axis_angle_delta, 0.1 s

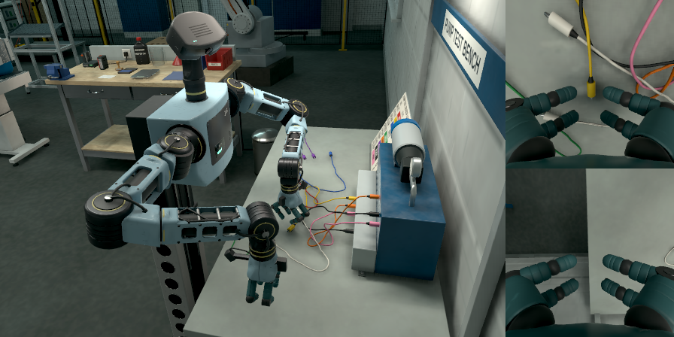R 345 -401 184, 0 0 -100, 1 100 0, 29, tips 19 -22 109, 19 23 109, -19 23 109, -19 -23 109. L 316 76 40, 1 0 -100, 86 -50 1, 29, tips 19 23 109, 19 -22 109, -19 -22 109, -19 22 109. Base. Camera 533 -1035 917, -26 83 -50, 96 26 -6

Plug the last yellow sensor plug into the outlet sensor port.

right position: 0.0 0.0 0.0; rotation: -0.84 -0.53 -0.08 0.1; gripper: 2.9; thumb: 0.0 0.0 -0.1; index: 0.0 0.0 0.0; middle: 0.0 0.0 0.0; ring: 0.0 0.0 0.0
left position: 0.9 1.5 0.6; rotation: 0.60 0.49 0.63 0.8; gripper: 2.9; thumb: 0.0 0.0 0.0; index: 0.0 0.0 0.0; middle: 0.0 0.0 0.0; ring: 0.0 0.0 0.0
base: 0.0 0.0 0.0
